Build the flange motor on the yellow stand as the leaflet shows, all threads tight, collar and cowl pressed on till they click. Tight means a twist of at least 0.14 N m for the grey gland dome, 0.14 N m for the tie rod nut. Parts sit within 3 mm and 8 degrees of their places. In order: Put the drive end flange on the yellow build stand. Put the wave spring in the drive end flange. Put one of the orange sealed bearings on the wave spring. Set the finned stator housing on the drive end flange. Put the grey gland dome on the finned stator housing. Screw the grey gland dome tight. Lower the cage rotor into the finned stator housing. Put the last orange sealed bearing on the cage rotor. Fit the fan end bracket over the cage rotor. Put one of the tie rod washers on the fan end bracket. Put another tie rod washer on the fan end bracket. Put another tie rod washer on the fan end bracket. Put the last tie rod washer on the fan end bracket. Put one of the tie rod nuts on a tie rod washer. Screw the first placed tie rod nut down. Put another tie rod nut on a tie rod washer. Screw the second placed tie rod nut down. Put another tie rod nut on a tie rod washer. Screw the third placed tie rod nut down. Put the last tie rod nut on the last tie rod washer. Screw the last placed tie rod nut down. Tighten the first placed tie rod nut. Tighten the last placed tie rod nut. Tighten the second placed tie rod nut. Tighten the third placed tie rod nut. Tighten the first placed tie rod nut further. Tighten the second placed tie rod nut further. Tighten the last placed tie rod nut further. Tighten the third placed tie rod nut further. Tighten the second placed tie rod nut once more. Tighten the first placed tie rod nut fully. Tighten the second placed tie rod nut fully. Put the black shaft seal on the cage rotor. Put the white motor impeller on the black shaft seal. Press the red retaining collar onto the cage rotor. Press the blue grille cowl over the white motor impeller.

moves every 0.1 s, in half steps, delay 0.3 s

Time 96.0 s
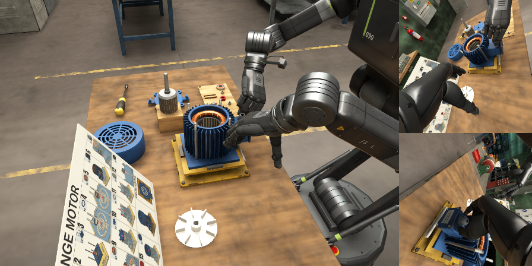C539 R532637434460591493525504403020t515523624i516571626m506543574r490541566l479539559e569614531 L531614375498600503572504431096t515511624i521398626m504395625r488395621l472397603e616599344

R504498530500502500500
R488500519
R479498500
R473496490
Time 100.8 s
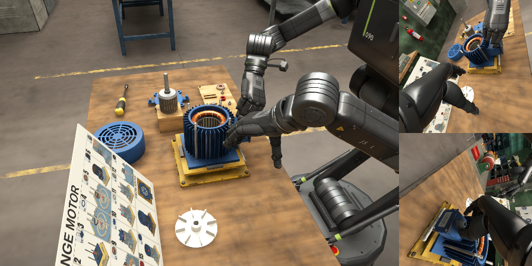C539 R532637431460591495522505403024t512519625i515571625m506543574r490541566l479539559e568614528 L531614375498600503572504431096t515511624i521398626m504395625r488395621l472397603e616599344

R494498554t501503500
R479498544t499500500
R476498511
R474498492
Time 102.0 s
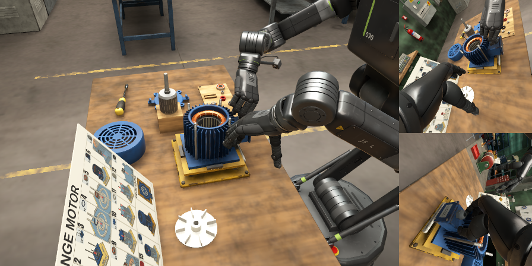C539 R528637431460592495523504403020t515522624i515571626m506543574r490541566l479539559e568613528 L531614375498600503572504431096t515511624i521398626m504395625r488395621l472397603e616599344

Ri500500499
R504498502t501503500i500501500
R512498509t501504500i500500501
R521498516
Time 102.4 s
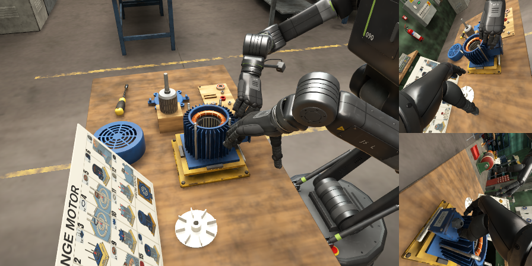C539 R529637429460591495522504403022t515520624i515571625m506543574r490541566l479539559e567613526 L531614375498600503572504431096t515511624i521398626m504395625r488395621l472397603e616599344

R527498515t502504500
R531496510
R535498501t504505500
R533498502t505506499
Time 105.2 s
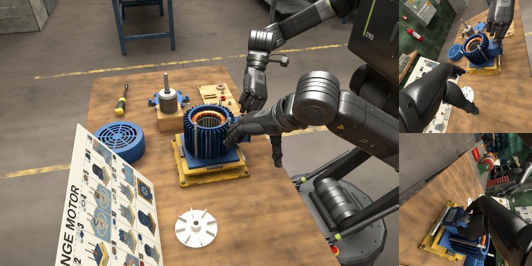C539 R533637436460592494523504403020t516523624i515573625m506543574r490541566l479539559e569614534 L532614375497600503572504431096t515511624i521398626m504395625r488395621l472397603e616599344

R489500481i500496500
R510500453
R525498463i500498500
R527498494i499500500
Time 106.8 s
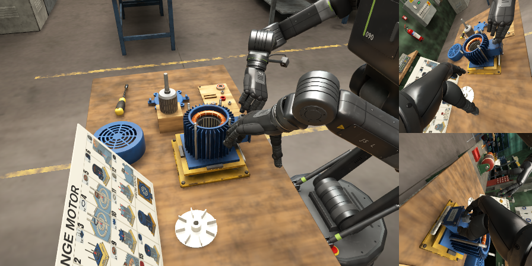C539 R534637437460592494523504403021t515522625i516573626m506544574r490541566l479539559e570615535 L532614375497600503572504431096t515511624i521398626m504395625r488395621l472397603e616599344

R484498477i500493499
R505498449
R521498460i500498500
R527496494i500501500
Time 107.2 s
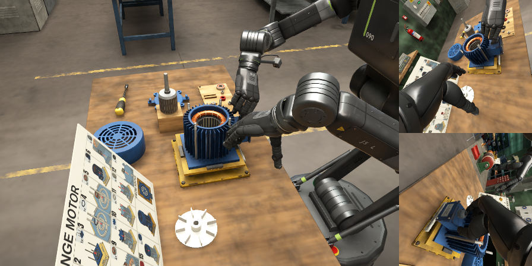C539 R527637435460592495523504403021t515522625i515572626m506543574r490541566l479539559e568613531 L531614375498600503572504431096t515511624i521398626m504395625r488395621l472397603e616599344

R529498514
R530498513
R534498503t503503499
R535496501
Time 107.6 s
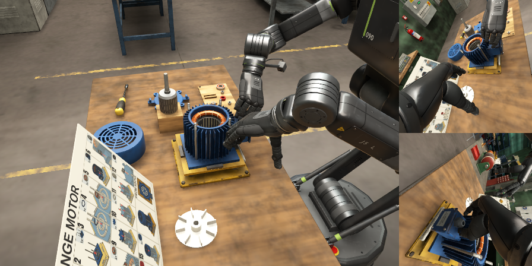C539 R531637430460591495522505403022t513520625i515571625m506543574r490541566l479539559e568613528 L531614374498600503572504431096t515511624i521398626m504395625r488395621l472397603e616599344

R519498526t503505499
R497502555t501503500
R482502545t500500501
R477498509
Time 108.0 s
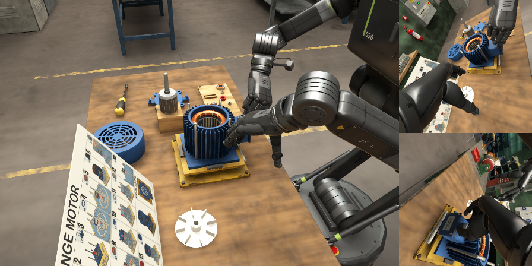C539 R537637432460591495523504403020t515523624i515571625m506544574r490541566l479539559e569615531 L532614375497600503572504431096t515511624i521398626m504395625r488395621l472397603e616599344

R475496489t499499500
R471496489
R477498497
Ri499497500
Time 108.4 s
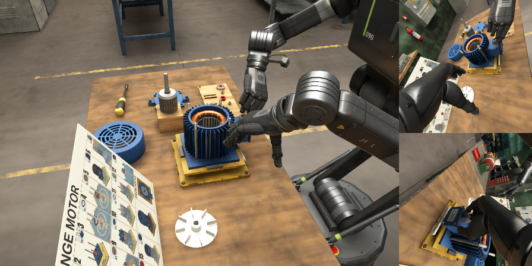C539 R534637437460592494523504403020t516523625i516572625m506544574r490541566l479539559e570615535 L532614375497600503572504431096t515511624i521398626m504395625r488395621l472397603e616599344

Ri499496500
hold
Ri499494499
R498498504i500493499
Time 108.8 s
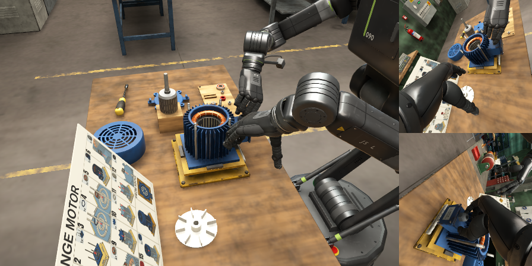C539 R531637436460591494523504403022t515523624i515575626m506544574r490541566l479539559e569614533 L531614375498600503572504431096t515511624i521398626m504395625r488395621l472397603e616599344

R486498508i500493499
R477496504i501492499
R487496477
R508496449i501492498
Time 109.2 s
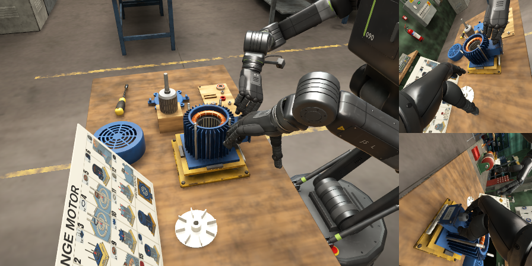C539 R530637436460591494523504403021t515523624i514574626m506543574r490541566l479539559e569613533 L532614375497600503572504431096t515511624i521398626m504395625r488395621l472397603e616599344

R524496461i500498499
R528496496i500503500
R530496513t501502500i499504501
R534496511
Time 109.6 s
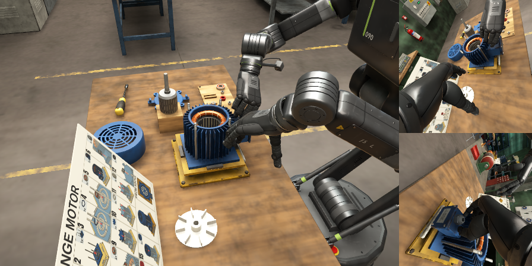C539 R529637430460592495523504403018t515522624i515567624m506543574r490541566l479539559e567613528 L531614375498600503572504431096t515511624i521398626m504395625r488395621l472397603e616599344

R535498501t504504500i500502501
R531500501t505505499
R516500528t505506499
R498498557
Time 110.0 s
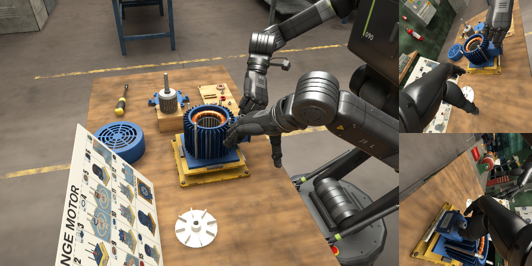C539 R535636431460591495522504403023t513519625i515571625m506544574r490541566l479539559e569614529 L531614375497600503572504431096t515511624i521398626m504395625r488395621l472397603e616599344

R482496545t499500500
R478496510
R475498489t498498501
R471498489
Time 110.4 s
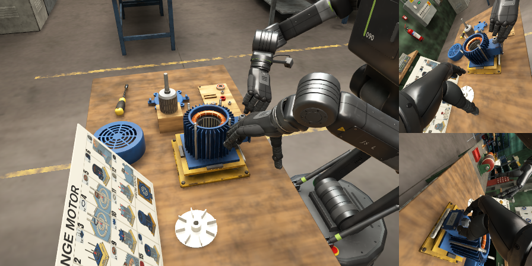C539 R536637437460591495522504403018t517524624i515571626m506544574r490541566l479539559e570615534 L532614374497600503572504431096t515511624i521398626m504395625r488395621l472397603e616599344

R465498499i499499499
R465498504i499497499
R484498479i499496499
R504496451
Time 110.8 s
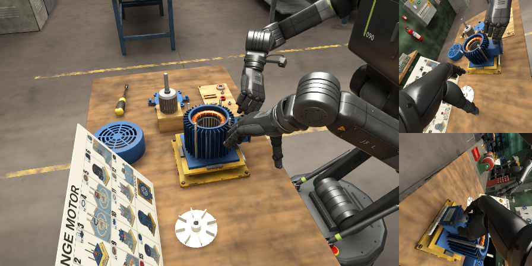C539 R530636435460592495523504403022t515522625i515574626m506544574r490541566l479539559e568613533 L532614374497600503572504431096t515511624i521398626m504395625r488395621l472397603e616599344

R522496462
R528496496i500499500
R530498515i500500501
R533498513
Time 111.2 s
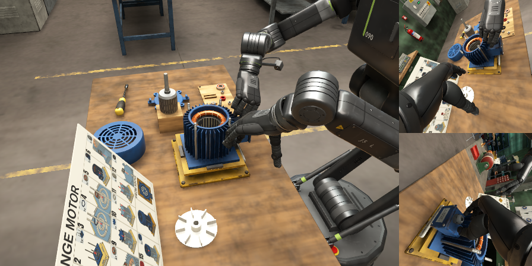C539 R529636429460591495523504403021t515522625i515571625m506543574r490541566l479539559e567613527 L531614375498600503572504431096t515511624i521398626m504395625r488395621l472397603e616599344

R536500502t504502499
R532500500t505503499i500499499
R514500524
R495500551t501501500
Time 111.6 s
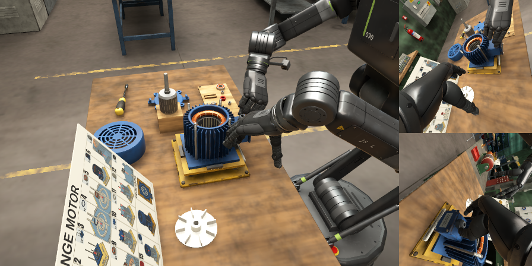C539 R535636431460591495523504403022t514521625i515572626m506543574r490541566l479539559e569614529 L531614375497600503572504431096t515511624i521398626m504395625r488395621l472397603e616599344

R480500541t499499500
R475496510
R474496492
R470496492
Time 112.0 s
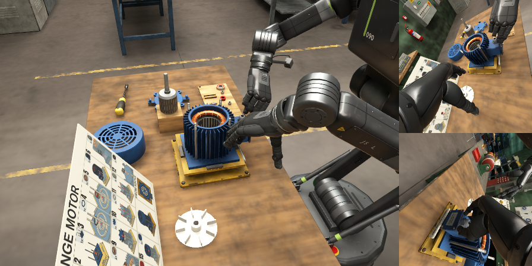C539 R535637437460591495523504403019t516523624i515571625m506544574r490541566l479539559e570615535 L531614375497600503572504431096t515511624i521398626m504395625r488395621l472397603e616599344

R469500502
R467502507
R481502495i500497500
R499498478i500496500
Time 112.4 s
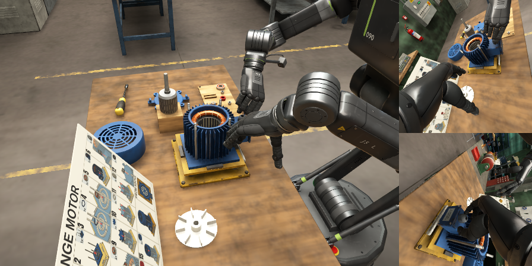C539 R531636435460592494523504403021t515522624i515574625m506544574r490541566l479539559e569613533 L532614374497600503572504431096t515511624i521398626m504395625r488395621l472397603e616599344

R523496480i500498500
R535494496
R528496505i500501500
R512496505
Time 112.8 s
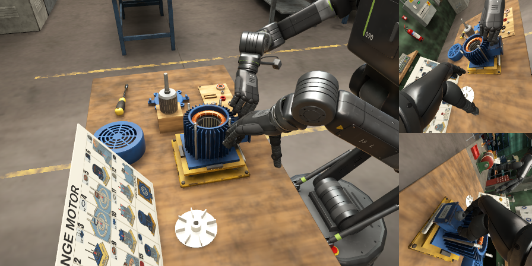C539 R529637433460592495523504403020t515522624i515571625m506543574r490541566l479539559e568613530 L531614375498600503572504431096t515511624i521398626m504395625r488395621l472397603e616599344

hold
hold
Ri500499500
hold
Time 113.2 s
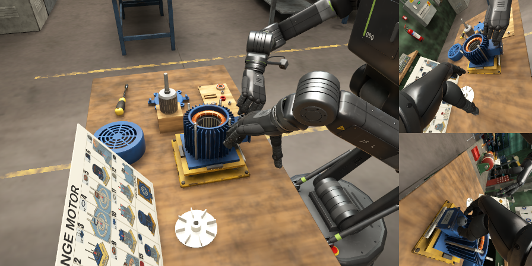C539 R532636433460591495522504403021t515522624i515572625m506543574r490541566l479539559e568614531 L531614375497600503572504431096t515511624i521398626m504395625r488395621l472397603e616599344

R502498503499494503500
R503502505498486508500
R503504505495476515500
R504504507494470517500
R503504505494470517500
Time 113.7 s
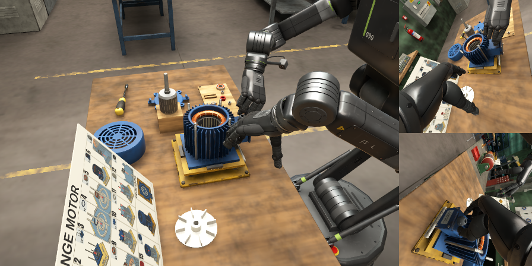C539 R532636433459591493525504403020t515522624i515571625m506543574r490541566l479539559e568613532 L531614375497600503572504431096t515511624i521398626m504395625r488395621l472397603e616599344

R503504505495474515500
R505502504494482510500
R502498503496490505500
R501498502
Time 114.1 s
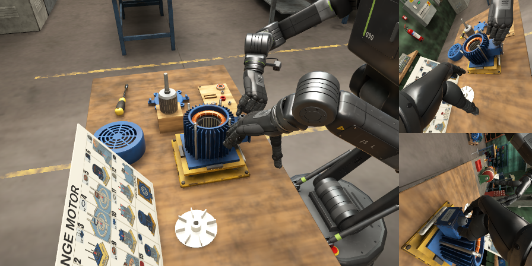C539 R532637433452586483541505409020t515522624i515571625m506543574r490541566l479539559e569614535 L531614375497600503572504431096t515511624i521398626m504395625r488395621l472397603e616599344

R501498502500500500500
hold
hold
hold
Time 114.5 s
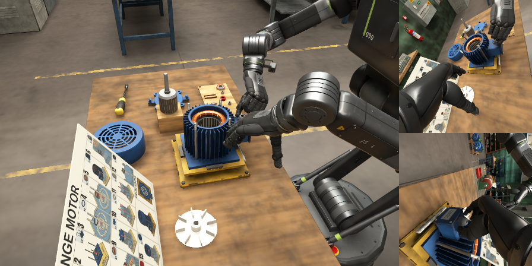C539 R532638433450583476549504413020t515522624i515571625m506543574r490541566l479539559e570614537 L531614375497600503572504431096t515511624i521398626m504395625r488395621l472397603e616599344

R500500504
hold
hold
hold
hold
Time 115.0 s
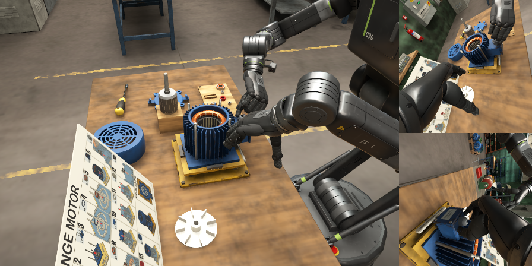C539 R532638434450583476548504413020t515522624i515571625m506543574r490541566l479539559e570614537 L531614375497600503572504431096t515511624i521398626m504395625r488395621l472397603e616599344

hold
R501498502
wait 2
R502498503t500504500i500496500
hold
R502498503500502500500i500495500
Rt500503501i500495500
Ri500495500
Rt500505500i500495500
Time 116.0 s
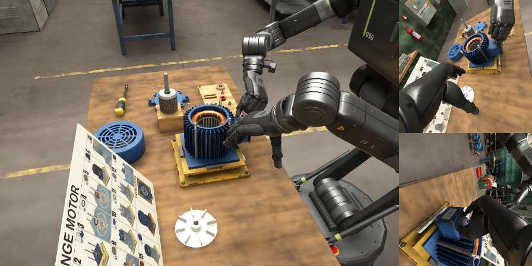C539 R532638434450583476548504413016t515525624i516569625m506543574r490541566l479539559e570614537 L531614375497600503572504431096t515511624i521398626m504395625r488395621l472397603e616599344

R501500502t500506500i499500500
R501500502500502500500t500503500
R499500503t501514496i502484495m500500499r500500498l500500499
Rt503527489i505470487m500500497r500500497l500500497
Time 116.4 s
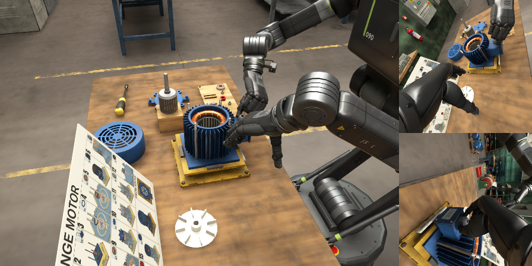C539 R532638434449583477548504412012t515527625i515565626m506543574r490541566l479539559e570614537 L531614375497600503572504431096t515511624i521398626m504395625r488395621l472397603e616599344

Rt505537482i508461480
R501500502500504500500m500500497r500500497l501500497
R502500503500510500500m500500497r500500497l501501498
R501500502501516502500i507464481m500500497l501501498
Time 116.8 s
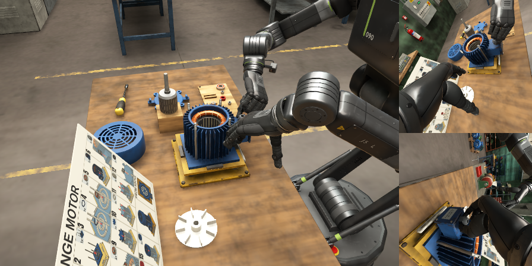C539 R532638434449583477547504412009t515530624i516564625m506544573r490541565l479539558e570614537 L531614375497600503572504431096t515511624i521398626m504395625r488395621l472397603e616599344

R503500501501518502500m500500497r500500497l500500498
R503498501500520500500
R501498502500514500500t506536483m500500497r499500497l500500498
R501498502500510500500
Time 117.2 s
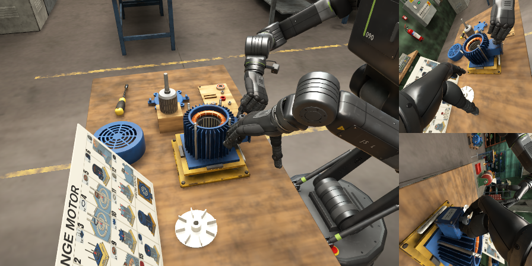C539 R532638434448583481540504409008t514531624i515563625m506544569r491540561l479540555e571616537 L532614375497600503572504431096t515511624i521398626m504395625r488395621l472397603e616599344

Rm500500497r500501498l500501498
R501498502500506500500
R501498502501506502500t507536482m500501498r500501499l500501499
R501498502501506502500
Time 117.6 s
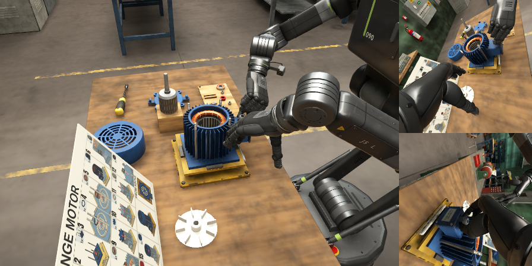C539 R532638434446583485532504405008t513531624i515563625m506544565r490540558l479540553e572617536 L531614375497600503572504431096t515511624i521398626m504395625r488395621l472397603e616599344

R501498502500506500500r499501499l500501499
R502498503500506500500
R502498503500506500500
R502498503501506502500
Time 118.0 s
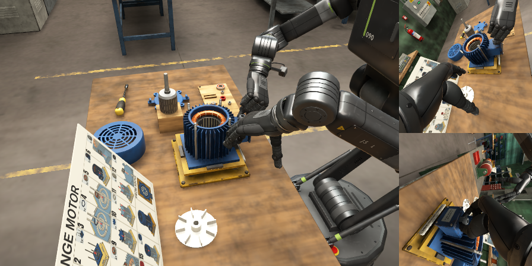C539 R532638434446583487529504404008t514531624i515563625m506545563r490541557l478541551e572617535 L531614375497600503572504431096t515511624i521398626m504395625r488395621l472397603e616599344

R502498503501506502500
R502498503500506500500
R501498502500506500500
R501498502502506499500
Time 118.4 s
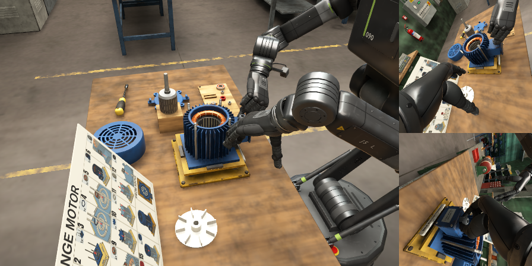C539 R532638434445583489526504403008t513531624i515563625m506545563r490542556l478542551e573618535 L531614375497600503572504431096t515511624i521398626m504395625r488395621l472397603e616599344

R501498502503506501500
R501498502501506502500
R501498502500506500500t508537482i507464482r500501499
R501496502500506500500
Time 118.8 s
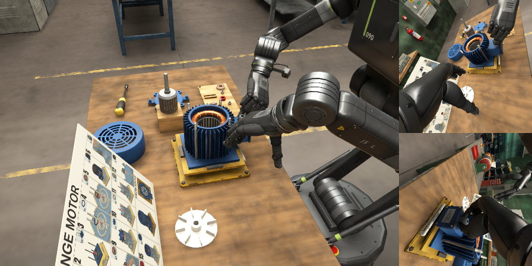C539 R532638433445583491522504403008t513530624i515563625m506545563r490542556l478542551e573619534 L531614375497600503572504431096t515511624i521398626m504395625r488395621l472397603e616599344

R501496502500508500500
R501498502500500500500
R502498503500496500500
hold
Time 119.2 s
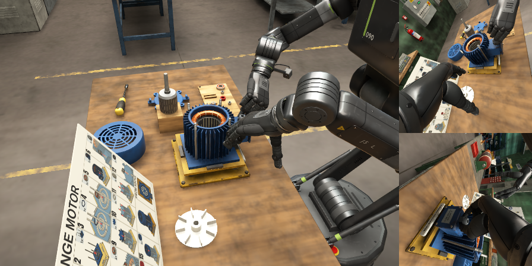C539 R532638433445583493519504402009t514530624i516563625m506545563r490543556l478542551e573619533 L531614375498600503572504431096t515511624i521398626m504395625r488395621l472397603e616599344

hold
hold
hold
hold
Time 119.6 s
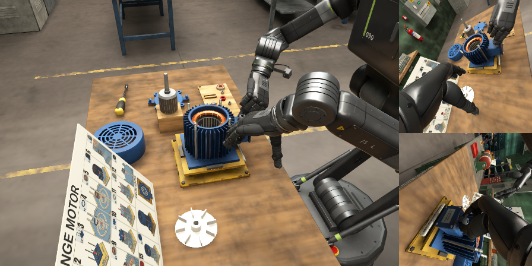C539 R532638433445583492520504402008t514530624i516563625m506545563r490543556l478542551e573619534 L531614375497600503572504431096t515511624i521398626m504395625r488395621l472397603e616599344

hold
R501498502502504499500
R499500503503508501500
R499500503503512501500
R499498503500514500500t509537482
R501498502500498500500
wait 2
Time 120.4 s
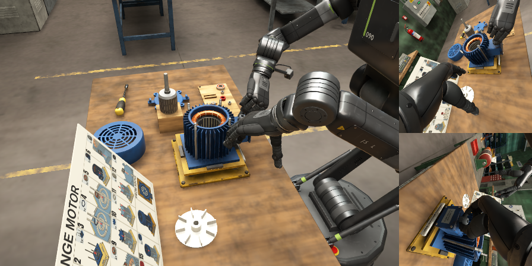C539 R532638433445583495517505401009t514530624i516563625m506545563r490543556l478542551e573619533 L532614375497600503572504431096t515511624i521398626m504395625r488395621l472397603e616599344

hold
hold
hold
hold
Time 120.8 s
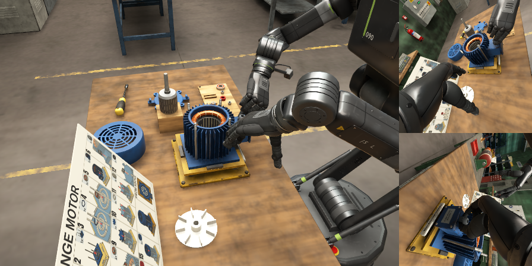C539 R532638433445583494518504402009t515530624i516563625m506545563r490543556l478542551e573619533 L531614375497600503572504431096t515511624i521398626m504395625r488395621l472397603e616599344

hold
R501500502500506500500
R501500502500512500500
R501500502500516500500
R501498502500516500500
R501498502500496500500
hold
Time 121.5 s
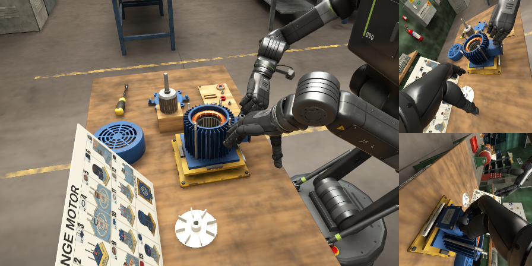C539 R532638433445583496513504401009t514530624i516563625m506545563r490543556l478542551e573620532 L532614375497600503572504431096t515511624i521398626m504395625r488395621l472397603e616599344

hold
hold
hold
hold
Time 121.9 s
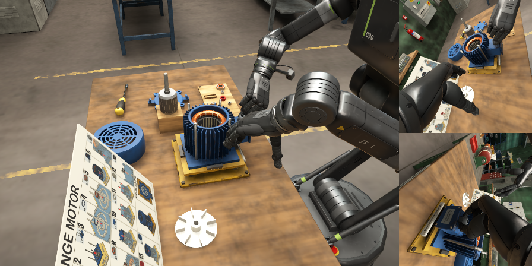C539 R532638433445583496514504401009t515530624i516563625m506545563r490543556l478542551e573620532 L531614375498600503572504431096t515511624i521398626m504395625r488395621l472397603e616599344

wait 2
R502500503500502500500
R500500504500506500500
R502500503500510500500
R501500502501514502500
R499500503501516502500
R502498503500496500500
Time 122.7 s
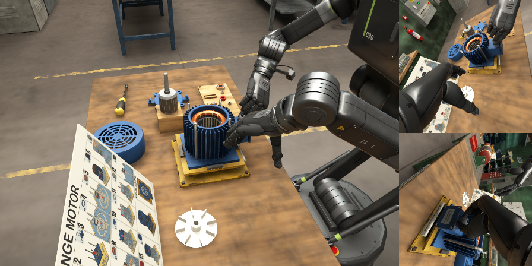C539 R532638433445583496513504401009t515530624i516563625m506545563r490543556l478542551e573620532 L531614375497600503572504431096t515511624i521398626m504395625r488395621l472397603e616599344

hold
hold
hold
hold
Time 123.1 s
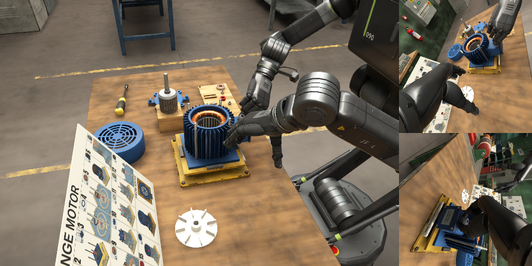C539 R532638433445583498511504401009t515530624i516563625m506545563r490543556l478542551e573620532 L531614375497600503572504431096t515511624i521398626m504395625r488395621l472397603e616599344

R501498502500500500500t505524491i503477491
R502498503500498500500t501504499i500496499
Rt500499500i500501500
R499498503500498500500i501501500
Rt501498500i501501500
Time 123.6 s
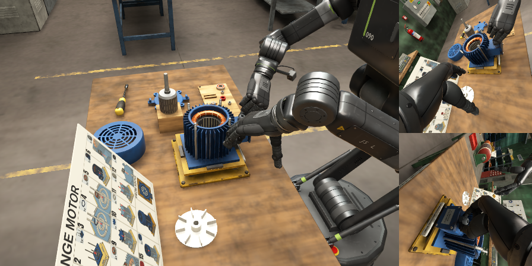C539 R532638433445583497512504401010t515530624i515563625m506545563r490543556l478542551e573620532 L531614375497600503572504431096t515511624i521398626m504395625r488395621l472397603e616599344

Rt501498500i501502500
Rt500492500i500507500m500499503r500499502l500499502
Rt500494500i500509500m500499507r500499503l500499503
Rt500496500i499509500m500498507r500498507l501498506
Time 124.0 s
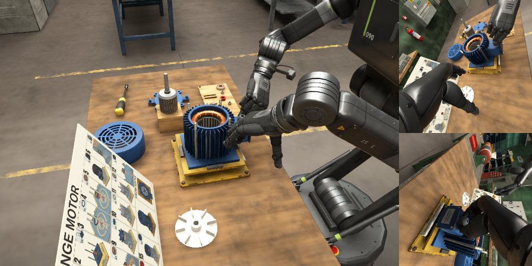C539 R532638433445583497513504401013t515527624i516566625m506545563r490543556l478542551e573620532 L531614375497600503572504431096t515511624i521398626m504395625r488395621l472397603e616599344

R504498502i499506500m500500506r500500505l501499503
R508498502500496493500t500501500m500500505r500499503
R511496503500494488500t500502500i500501500r500499504l500499504
R513494506503492485500t501509499i501492499m500500501r500499503l500499503
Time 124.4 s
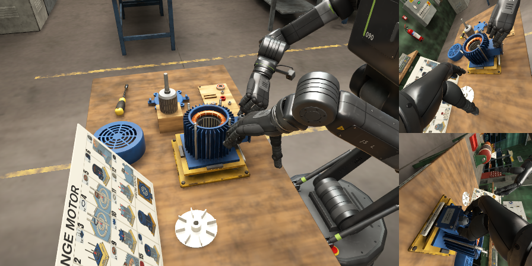C539 R532638433445583497513504401023t515522624i515575625m506543571r490541562l478540556e573620532 L531614375498600503572504431096t515511624i521398626m504395625r488395621l472397603e616599344

R514492508502492483500t502515497i502485498m500500497r500500499l501500500
R511492507502492483500t502516496i502483497
R508494509503494485500t500493501i499502501m500500502r500500502l500500502
R502496520m500500502r500500502l500500502
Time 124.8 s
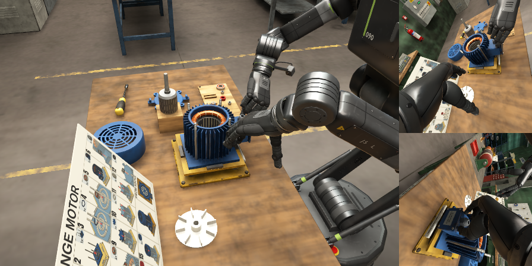C539 R535638434454589495518504402012t515529623i516569624m506543573r490540564l478539558e572618532 L531614375497600503572504431096t515511624i521398626m504395625r488395621l472397603e616599344

R495498531m500500502r500500502
R488498519m500501501r500500501l500500501
R480498498
R471498489
